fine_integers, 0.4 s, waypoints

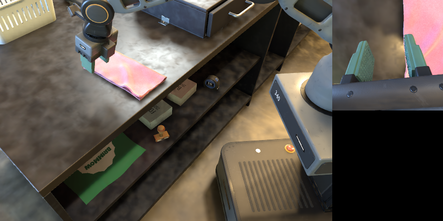R 703 -109 868, 26 -18 -95, -63 -78 -2, 46. Camera 547 485 1322, -4 -66 -75, -100 7 -1
70301,-10863,86763,28518,-10083,4646,4601

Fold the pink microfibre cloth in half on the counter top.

74548,-18551,83105,27369,-8003,7833,2811
